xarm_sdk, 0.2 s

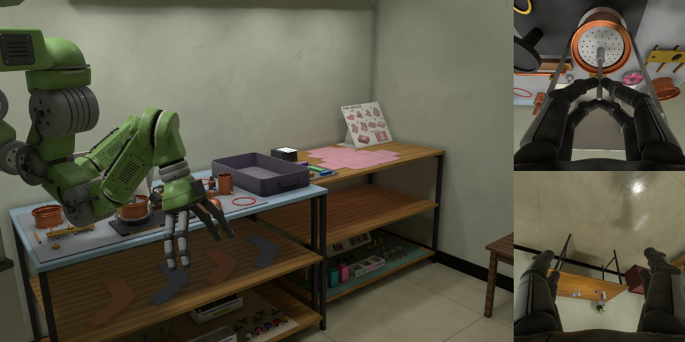R 105 -569 1068, 3 -34 -94, 100 8 0, 126, tips 18 -74 147, 18 74 147, -18 74 147, -18 -74 147. L 605 249 974, 20 46 -87, -93 38 -1, 2, tips 19 9 147, 18 -9 147, -18 -5 145, -18 6 145. Base. Camera -520 -1148 1454, 79 56 -26, 57 -82 -4
right.set_servo_cartesian([104.6, -569.1, 1068.0, 179.9, 19.8, 94.7])
right.set_gripper_position(850)
right.move_thumb(18.4, -73.9, 146.6)
right.move_index(18.4, 73.7, 146.7)
right.move_middle(-18.4, 73.7, 146.7)
right.move_ring(-18.4, -73.7, 146.7)
left.set_servo_cartesian([604.5, 249.0, 974.1, -179.4, 30.0, -111.7])
left.set_gripper_position(13)
left.move_thumb(18.8, 9.1, 146.6)
left.move_index(18.4, -8.8, 147.2)
left.move_middle(-18.4, -5.5, 145.3)
left.move_ring(-18.4, 5.7, 145.2)
base.move(0.0, 0.0, 0.0)

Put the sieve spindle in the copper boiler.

right.set_servo_cartesian([104.7, -569.0, 1068.0, 179.9, 19.9, 94.7])
right.move_thumb(18.4, -73.8, 146.7)
right.move_index(18.4, 73.6, 146.7)
right.move_middle(-18.4, 73.6, 146.7)
right.move_ring(-18.4, -73.6, 146.7)
left.set_servo_cartesian([604.7, 247.8, 951.5, -179.4, 30.0, -111.7])
left.set_gripper_position(0)
left.move_thumb(18.6, -0.9, 142.3)
left.move_index(19.4, 7.2, 139.2)
left.move_middle(-18.4, 5.8, 139.5)
left.move_ring(-18.4, -5.7, 139.4)
base.move(0.1, -0.1, 0.0)
